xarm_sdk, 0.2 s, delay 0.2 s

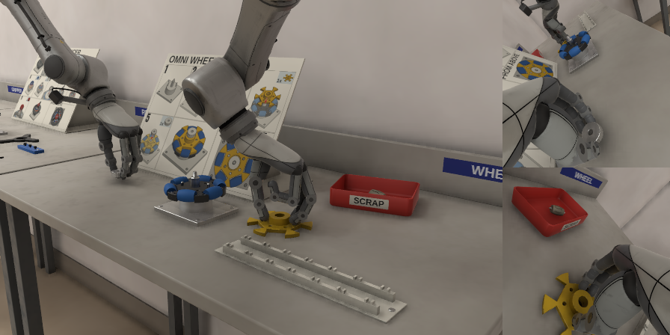R 597 25 823, 0 0 -100, 83 -56 0, 34, tips 14 26 134, 25 76 135, 7 76 135, -11 43 71. L 397 400 824, 0 0 -100, -54 84 0, 21, tips 15 -30 134, 27 -70 134, 8 -66 134, -11 -46 60. Camera 243 -661 1114, 39 88 -26, 91 -40 0
right.set_servo_cartesian([596.9, 25.1, 822.9, -179.8, 0.0, 55.7])
right.set_gripper_position(277)
right.move_thumb(14.5, 25.9, 134.4)
right.move_index(25.2, 75.8, 135.5)
right.move_middle(6.9, 76.0, 135.2)
right.move_ring(-10.8, 43.3, 71.1)
left.set_servo_cartesian([397.4, 400.4, 824.4, -179.9, -0.1, -147.5])
left.set_gripper_position(175)
left.move_thumb(15.3, -30.4, 134.1)
left.move_index(26.7, -69.8, 134.4)
left.move_middle(7.6, -66.3, 134.2)
left.move_ring(-10.8, -46.3, 59.8)

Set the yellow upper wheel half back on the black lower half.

right.set_servo_cartesian([597.0, 24.6, 821.5, -179.8, -0.1, 55.7])
right.set_gripper_position(109)
right.move_thumb(17.6, 54.7, 124.7)
right.move_index(23.9, 60.6, 131.8)
right.move_middle(6.4, 62.2, 130.5)
right.move_ring(-10.8, 43.3, 69.1)
left.set_servo_cartesian([397.5, 400.2, 824.5, -179.9, -0.2, -147.5])
left.set_gripper_position(52)
left.move_thumb(12.3, -62.5, 122.1)
left.move_index(22.6, -47.8, 126.4)
left.move_middle(7.1, -59.8, 132.1)
